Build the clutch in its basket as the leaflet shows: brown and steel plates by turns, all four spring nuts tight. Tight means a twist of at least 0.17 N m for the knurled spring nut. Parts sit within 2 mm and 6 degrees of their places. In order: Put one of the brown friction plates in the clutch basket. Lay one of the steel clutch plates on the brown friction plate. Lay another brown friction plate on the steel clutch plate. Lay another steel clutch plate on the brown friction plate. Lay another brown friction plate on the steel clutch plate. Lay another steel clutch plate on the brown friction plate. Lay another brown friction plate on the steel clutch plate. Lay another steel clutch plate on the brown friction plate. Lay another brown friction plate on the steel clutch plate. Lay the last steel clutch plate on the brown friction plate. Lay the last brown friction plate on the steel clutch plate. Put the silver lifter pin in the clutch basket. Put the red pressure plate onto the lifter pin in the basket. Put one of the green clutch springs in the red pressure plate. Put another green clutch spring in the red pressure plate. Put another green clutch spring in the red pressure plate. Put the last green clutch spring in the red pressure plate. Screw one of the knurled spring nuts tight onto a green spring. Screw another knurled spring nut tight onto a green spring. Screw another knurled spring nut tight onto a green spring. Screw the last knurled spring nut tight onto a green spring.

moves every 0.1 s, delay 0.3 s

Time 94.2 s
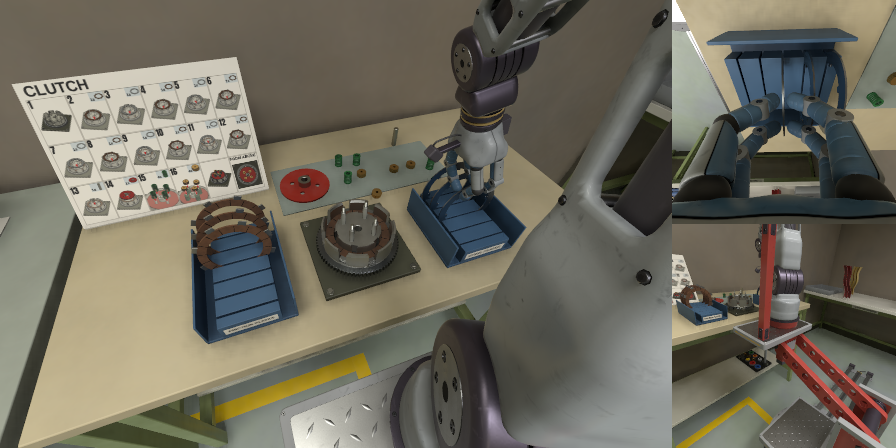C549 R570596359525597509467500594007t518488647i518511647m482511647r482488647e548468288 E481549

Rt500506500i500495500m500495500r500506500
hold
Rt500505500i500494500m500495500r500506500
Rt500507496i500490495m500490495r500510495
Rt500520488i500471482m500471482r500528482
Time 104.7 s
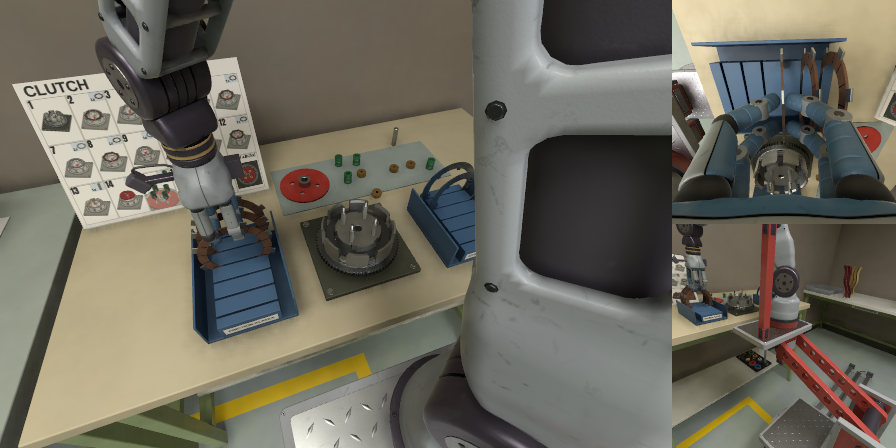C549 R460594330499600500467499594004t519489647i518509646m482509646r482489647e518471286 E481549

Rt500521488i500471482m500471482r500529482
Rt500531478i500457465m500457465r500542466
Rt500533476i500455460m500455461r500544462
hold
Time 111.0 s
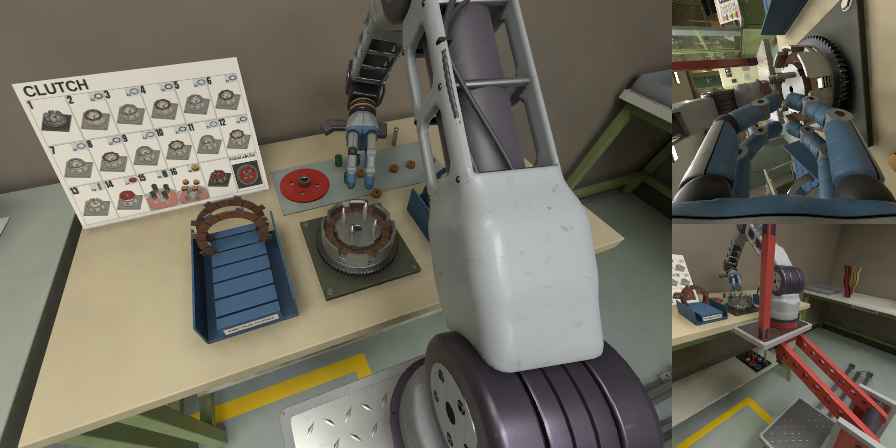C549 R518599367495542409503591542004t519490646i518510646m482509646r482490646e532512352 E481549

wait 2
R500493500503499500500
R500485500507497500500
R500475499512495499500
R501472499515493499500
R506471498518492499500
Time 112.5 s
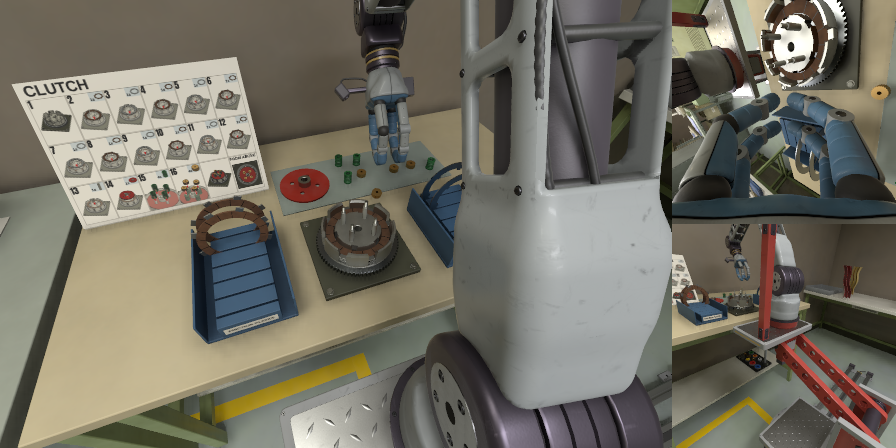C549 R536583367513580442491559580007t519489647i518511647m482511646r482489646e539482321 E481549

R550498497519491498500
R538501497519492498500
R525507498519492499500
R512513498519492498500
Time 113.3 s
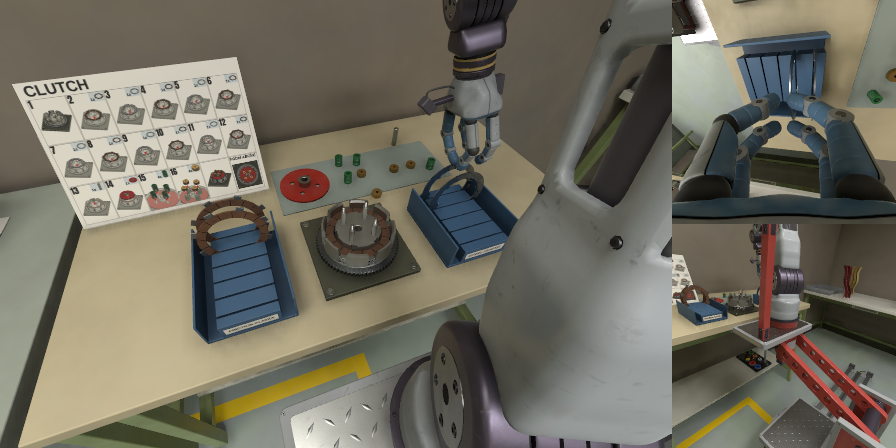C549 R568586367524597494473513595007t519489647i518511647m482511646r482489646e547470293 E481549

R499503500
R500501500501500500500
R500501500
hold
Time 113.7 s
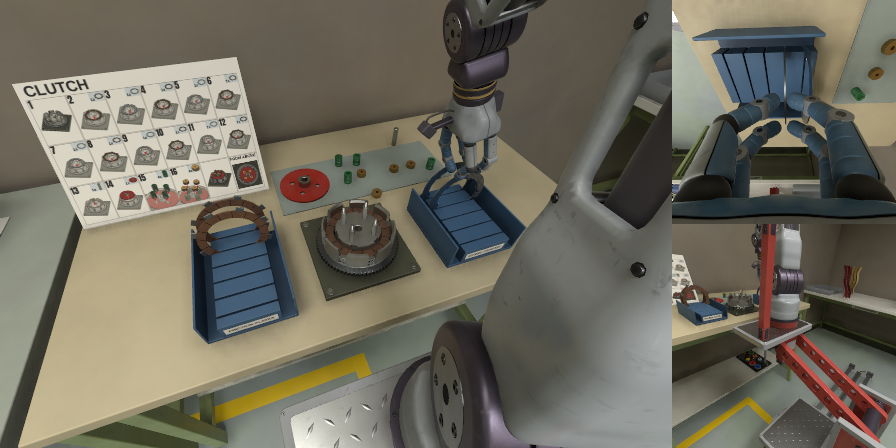C549 R567590367524597508467500594007t519489647i518511647m482511646r482489646e547469290 E481549

hold
R500503500
R499507501
R499511501
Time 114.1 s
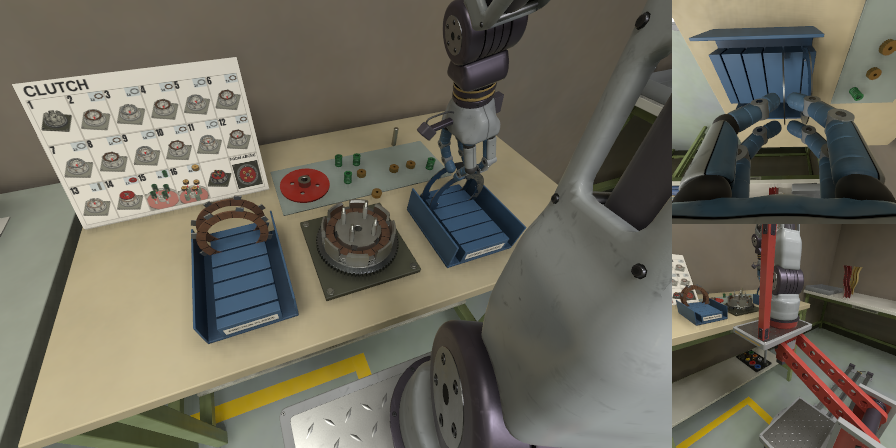C549 R567590367525597509467500594007t519489647i518511647m482511646r482489646e547469290 E481549

R500512500
R501512500
R501510500
hold
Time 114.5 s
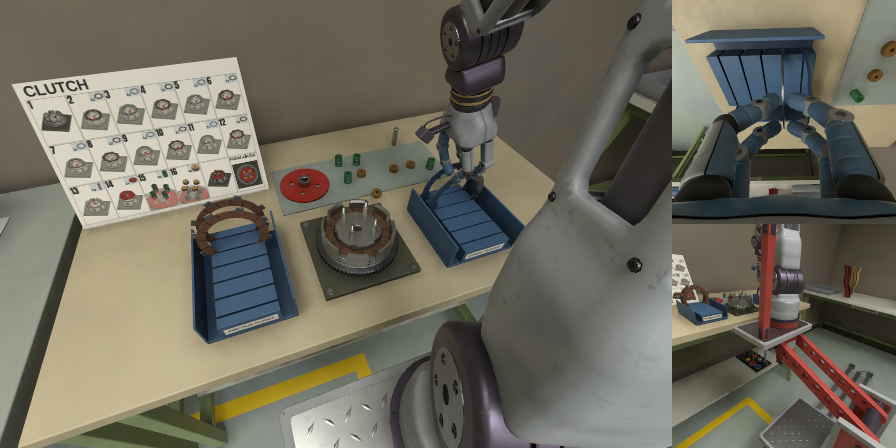C549 R567593368524597509467500594007t519489647i518511647m482511646r482489646e547469292 E481549

hold
hold
Rt500504500i500497500m500497500r500503500
Rt500505500i500495500m500496500r500505500
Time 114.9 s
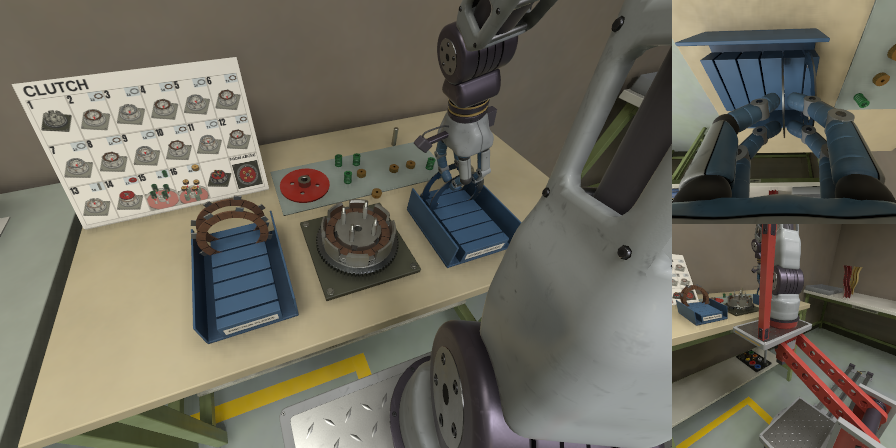C549 R567596368524597509467500594007t519489647i518511647m482511646r482489646e547470294 E481549

Rt500505500m500496500
Rt500504500i500495500m500496500r500505500
Rt500506497i500491496m500492496r500508496
Rt500520489i500472483m500473484r500527484
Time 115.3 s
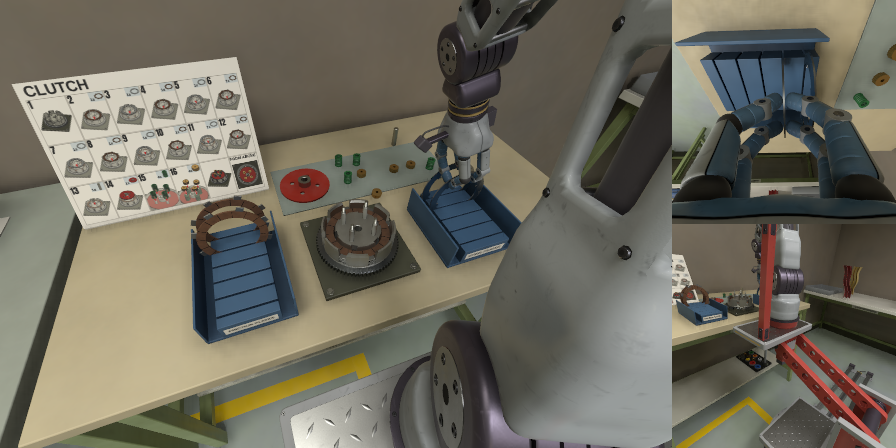C549 R567596368524597509467500594000t519492647i518508647m482508647r482492647e547470294 E481549

Rt500531478i500458466m500459467r500541467
Rt500533475i500455461m500456462r500544462
Rm500457463
R500499501m500457464r500543464
R500492500t500531477
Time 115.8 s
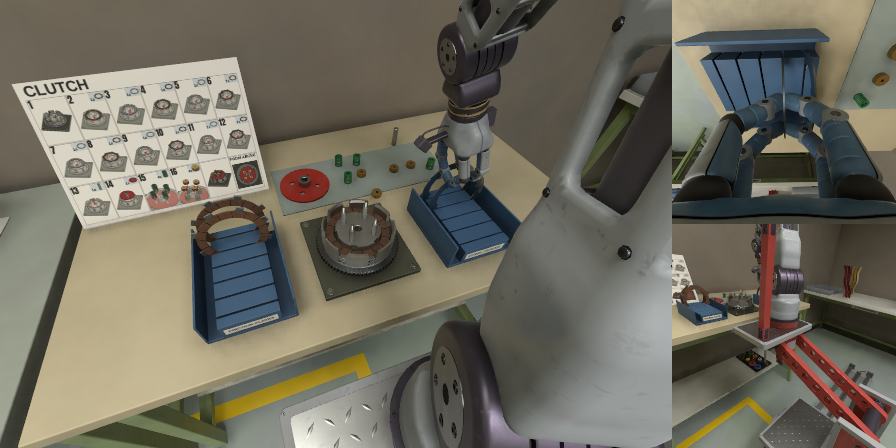C549 R567596368524597509467500594000t519495645i518506646m482506645r482495645e547470294 E481549

R499483500r500542464
R500472500498500500500
R500465501496500500500
R496460500491501499500
R490462500486502498500
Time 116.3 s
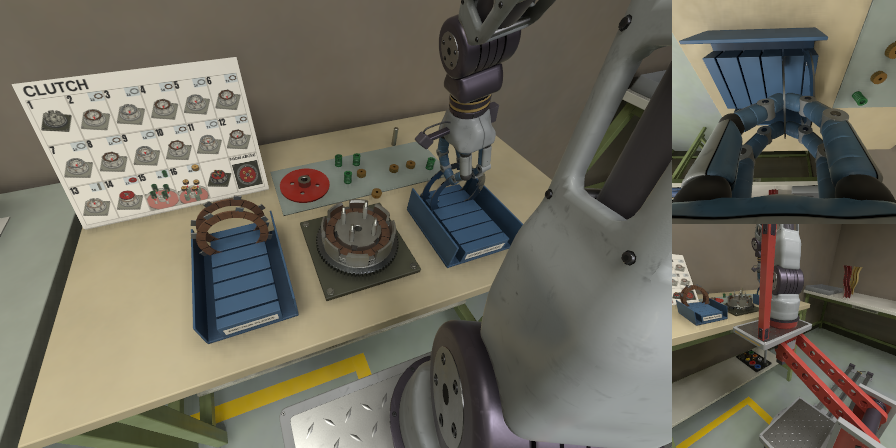C549 R567593368524597509467500594000t519495645i518506646m482506645r482495645e547469292 E481549

R482472500483503497500
R475484498481503497500
R469493498480503497500
R467497498480502497500
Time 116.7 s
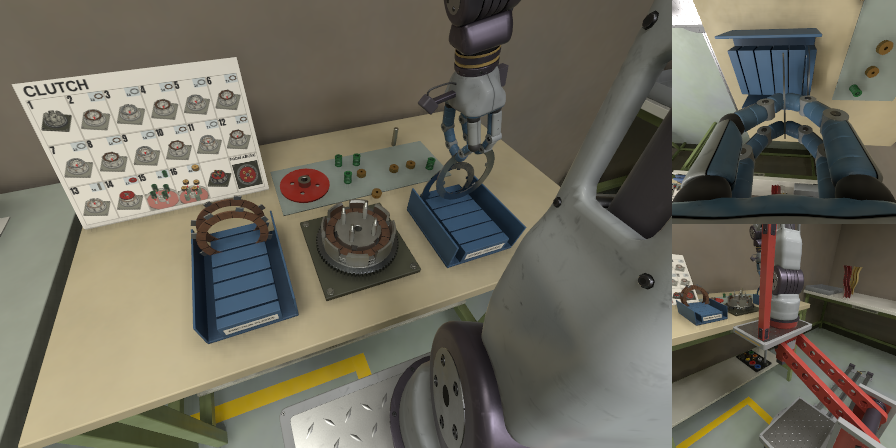C549 R565577367526596495468514594000t519496645i518506646m482506645r482495645e546469290 E481549

R466497498480502497500
R466498497480503497500
R465500497480503497500
R464503496480503498500
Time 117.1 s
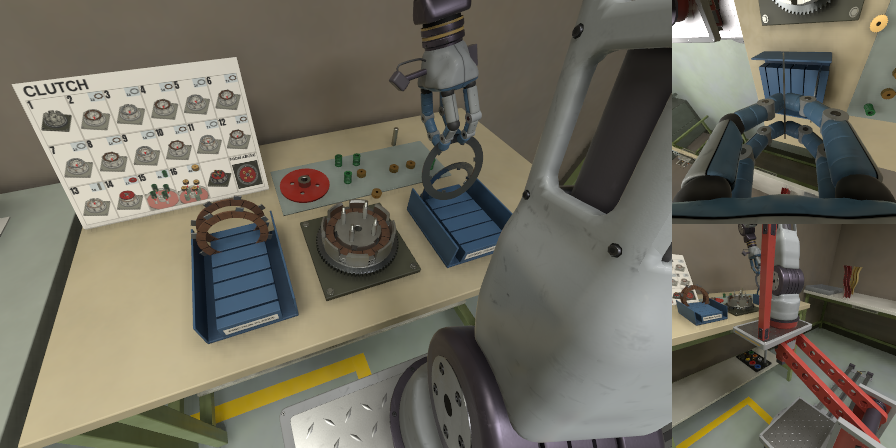C549 R554573366529591472472536589000t519496645i518506646m482506645r482495645e542472300 E481549

R462509496480503498500
R461514495480503498500
R460519495480503497500
R460520494481503497500
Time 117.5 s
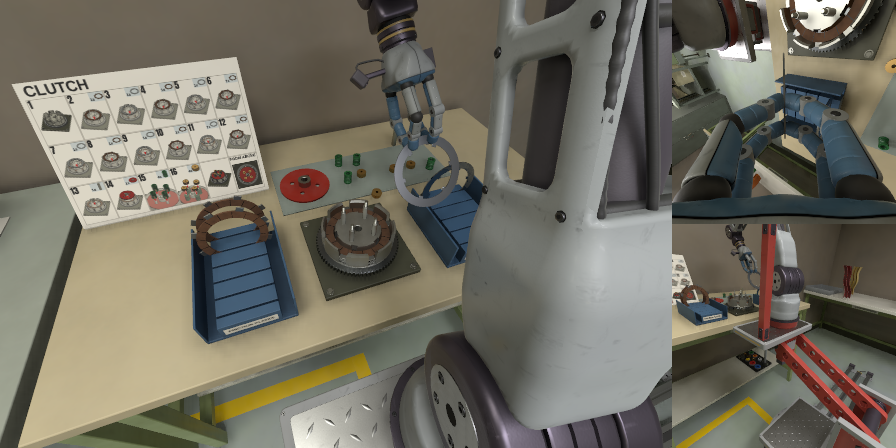C549 R538573363531577445478563575000t519496645i518506646m482506645r482495645e534481318 E481549

R461523494481503497500
R465524493482502498500
R474528496484502498500
R483530497487502499500
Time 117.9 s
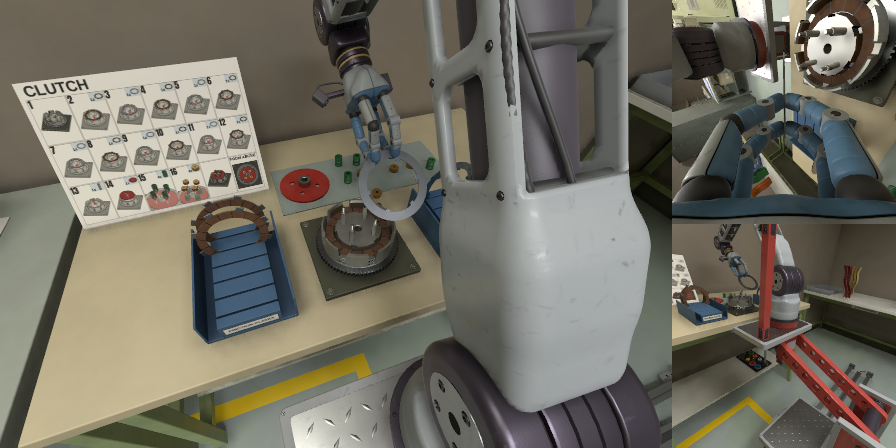C549 R522580360532558425483581556000t519496645i518506646m482506645r482495645e524493333 E481549

R492528500490502499500
R498522500494501499500
R500513500
R500505500499501500500
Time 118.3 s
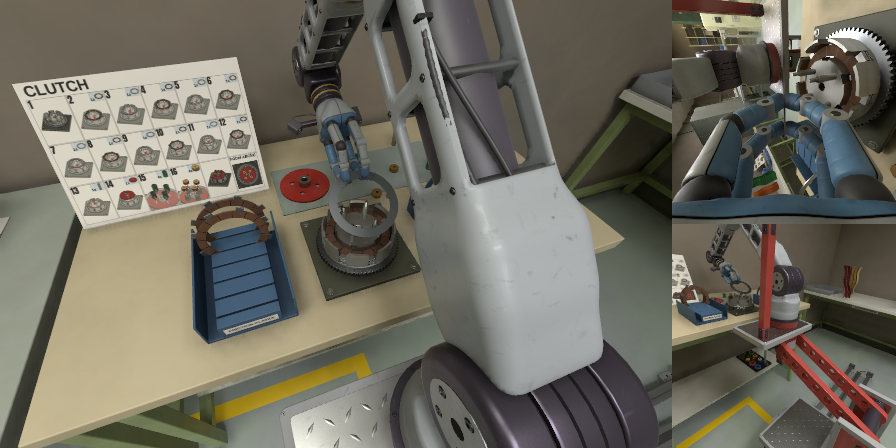C549 R512591358531540414487592538000t519496645i518506646m482506645r482495645e517507344 E481549

hold
R501500501
hold
hold
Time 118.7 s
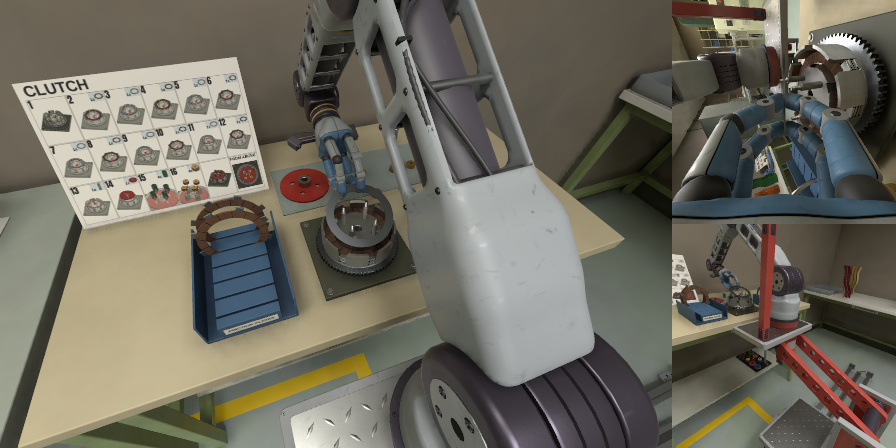C549 R512595358531537412488593535000t519496645i518506646m482506645r482495645e516510346 E481549

R500503500
R500507501i500455461
R501512501500499500500
R501514501
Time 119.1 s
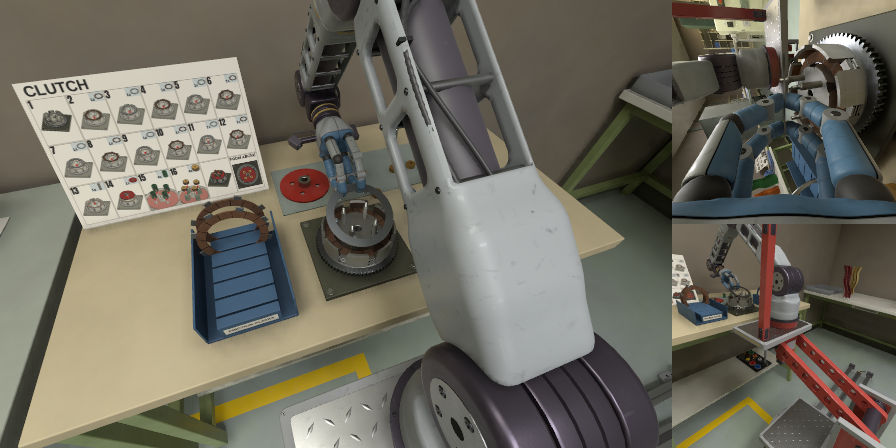C549 R512596359530537412488593535000t519496645i518506646m482506645r482495645e517510347 E481549

R500513500
R500510500t500524484i500463473m500465475r500534476
Rt500509496i500485493m500486494r500513494
Rt500499500i500500501m500500501r500501500
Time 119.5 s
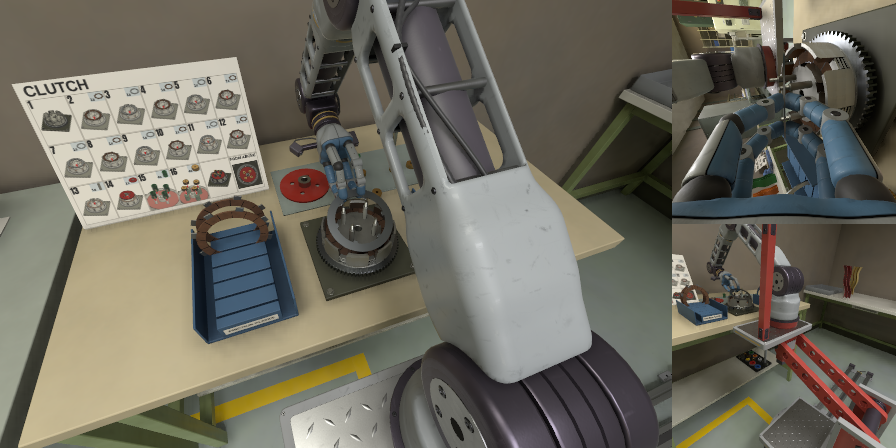C549 R512601359531537412488593535000t519496645i518506646m482506645r482495645e516513348 E481549

Ri500501500m500501500r500500499
Rt500500499r500500499
Rt500500499i500500499m500500499r500500499
Rt500499499i500501499m500501499r500499499
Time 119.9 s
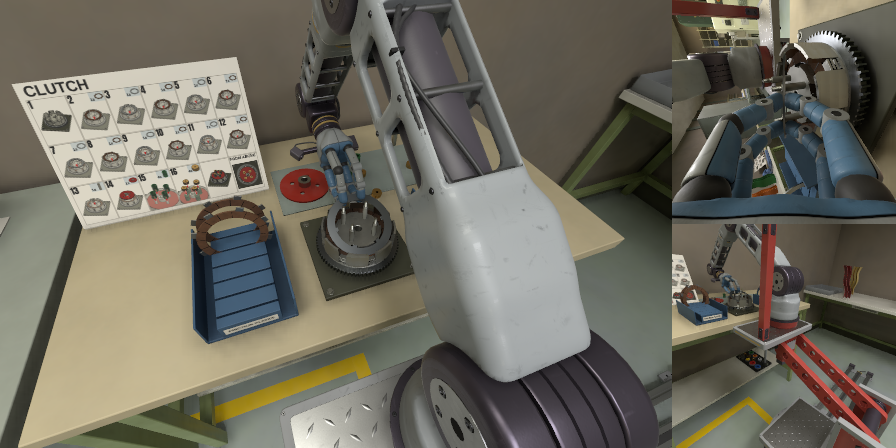C549 R512602359531537412488593535000t519493646i518508647m482508647r482493646e516514349 E481549

hold
R500500501501500500500
R499498506504500501500
R497495512506500502500
R495492515506500503500
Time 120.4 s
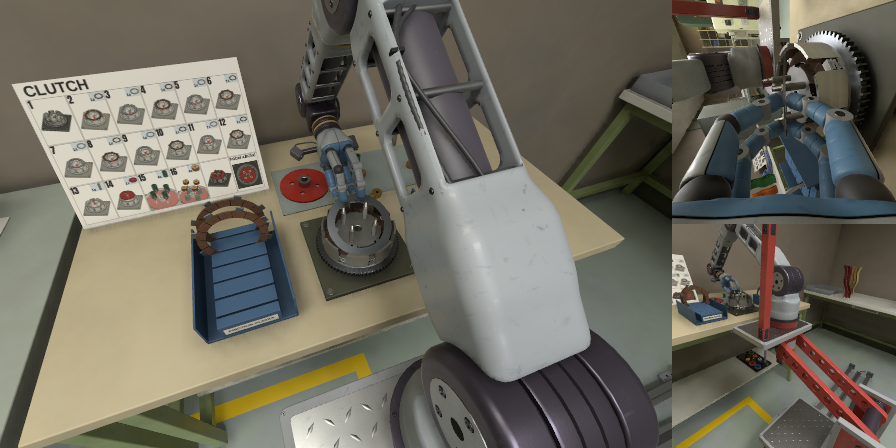C549 R512602359531537412488593535002t519492645i518510646m482510645r482492645e516514349 E481549

R494491514505500502500
R496493509503500501500t500499501i500501500r500498501
Rt500498502m500501501
Rt500497501r500497501
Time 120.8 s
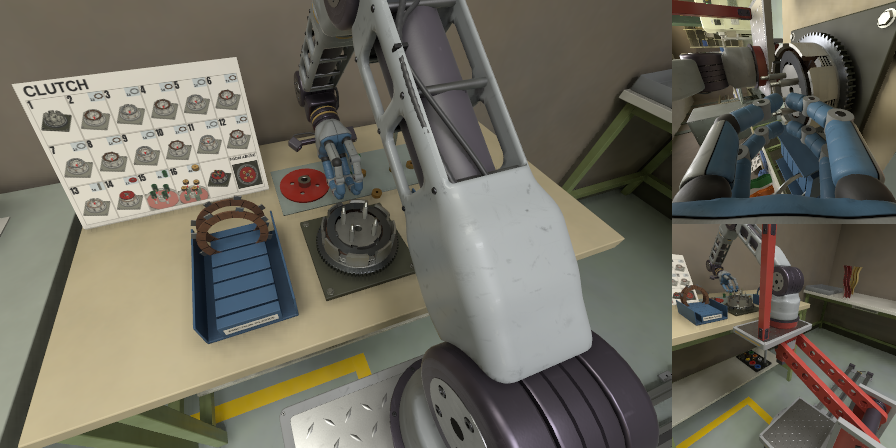C549 R511600363530544415485590541002t519492645i518510646m482510645r482492645e516512348 E481549

Ri500501501r500498501
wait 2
R500492500504500501500
R500483500508500503500
R500472499513500505500
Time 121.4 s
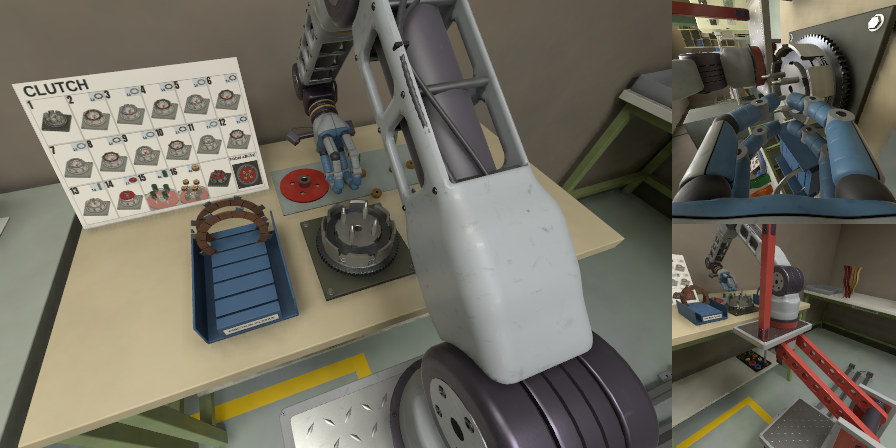C549 R510599365530545416485589543007t519489646i518511647m482511646r482489646e516512348 E481549

R498469499516500506500
R490469493517500506500
R479476488517500506500
R465483481516500505500
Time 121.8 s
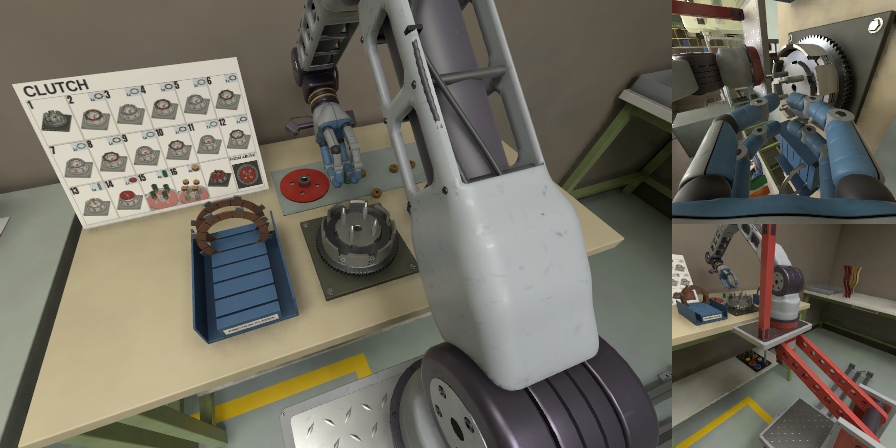C549 R510593365528554421482584551007t519489646i518512647m482511646r482489646e518504342 E481549

R455487476515500505500
R449491473515500505500
R449492472515500505500
R449494472515501506500
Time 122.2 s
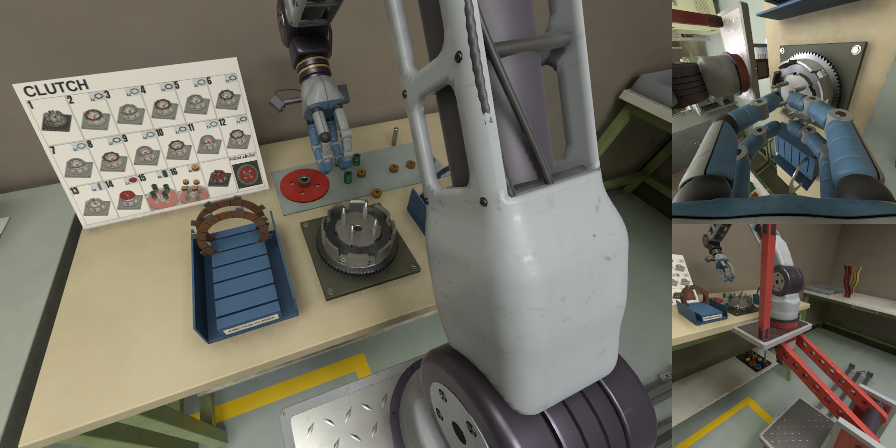C549 R500583360522575438475566571007t519489646i518511647m482511646r482489646e518487322 E481549

R448495472514501506500
R448495473514500506500
R448496474514500505500
R457499477515501506500
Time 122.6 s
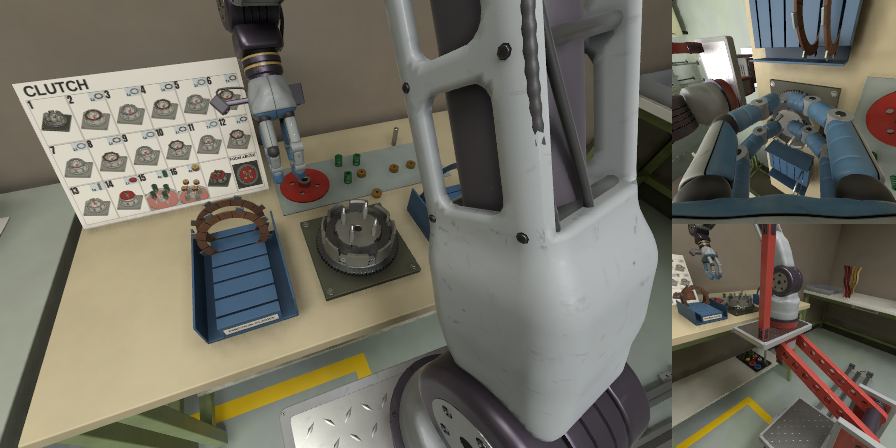C549 R479581349516588455471548583007t519489646i518511647m482511646r482489646e515479307 E481549

R467504482516501507500
R483511489517500507500
R493517494518500506500
R500517498515500505500
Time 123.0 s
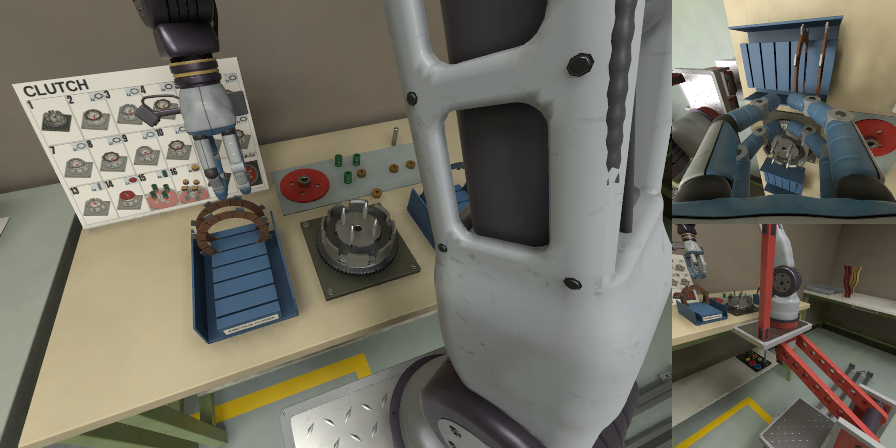C549 R460580339510596474468528591007t519489646i518511647m482511646r482489646e513475295 E481549

R501512498511500504500
R502506499506500503500
R501503499503500502500
hold
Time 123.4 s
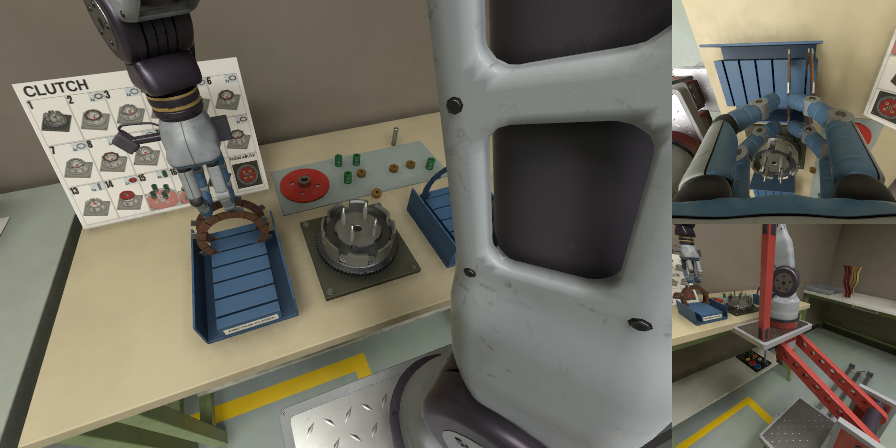C549 R457586338502600496467505594007t519489646i518511647m482511646r482489646e517472289 E481549

R501500500
hold
hold
hold
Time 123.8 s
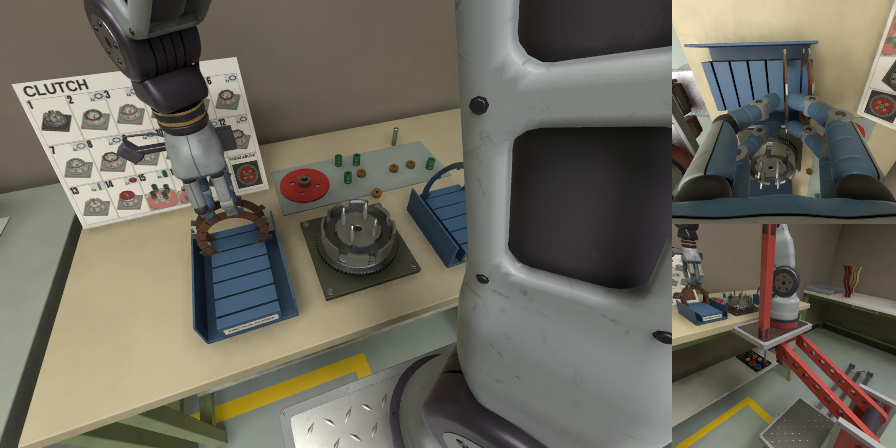C549 R457587338500600500467500594007t519489646i518511647m482511646r482489646e518472288 E481549

R500503500
R499506500
R499510500500500499500
R499512501
R500513501
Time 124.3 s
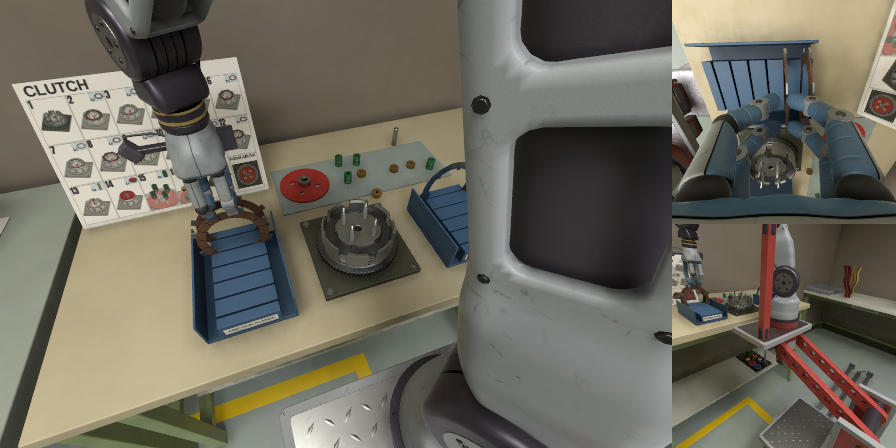C549 R457588338500600500467500594007t519489646i518511647m482511646r482489646e518472288 E481549

R501510500
R500505500
R500502500
hold
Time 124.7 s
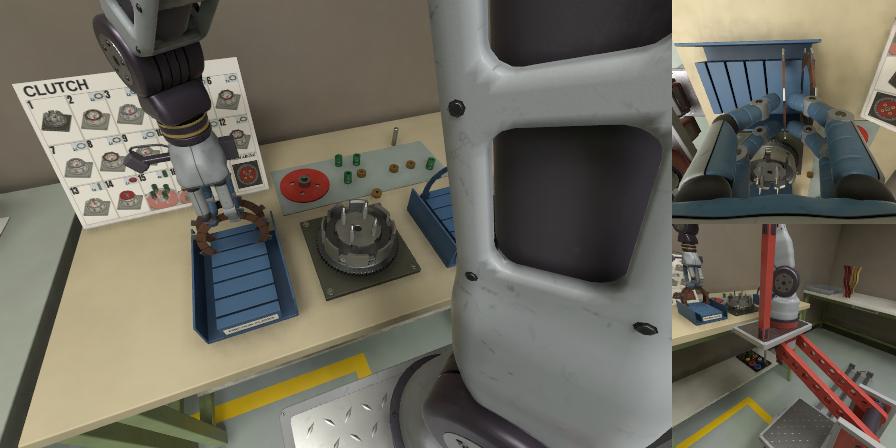C549 R457593338501600500467501594007t519489646i518511647m482511646r482489646e515473290 E481549

Rt500501500i500498500m500499500r500501500
Rt500504500i500495500m500496500r500504500
Ri500495500
Rt500504500i500494499m500496500r500504500
Rt500499500i500499499m500498500r500500501
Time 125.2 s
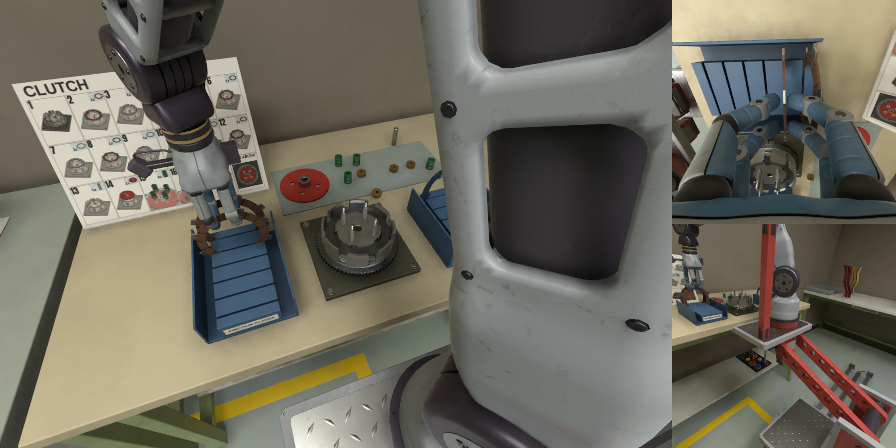C549 R457594338500600500467500594005t519489646i518510647m482511646r482489646e515473290 E481549

Rt500513493i500480489m500481490r500519490
R500500500t500525484i500464475m500465476r500536475
Rt500534476i500454461m500456462r500546460
Rr500545462
